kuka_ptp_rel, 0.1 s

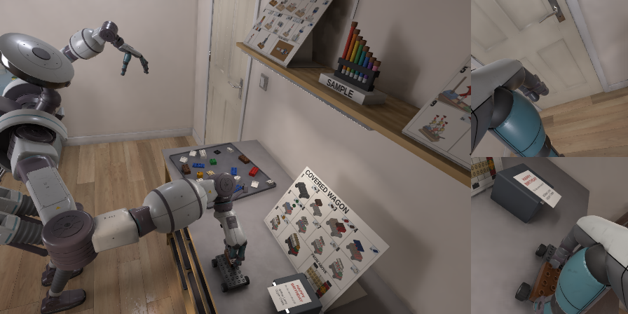R joints 102 82 -63 93 50 -102 101, 647 -750 61, -1 -1 -100, -9 -100 1, 32, tips 22 22 153, 21 94 155, 9 56 79. L joints 134 85 -62 118 82 -94 40, 599 481 329, 0 0 -100, -98 -18 0, 119, tips 21 14 152, 30 -130 154, 6 -130 154. Torso joints 282. Camera 269 -1279 866, 46 71 -53, 87 -47 11

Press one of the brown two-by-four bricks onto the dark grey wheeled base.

R: GRIP(16.7)
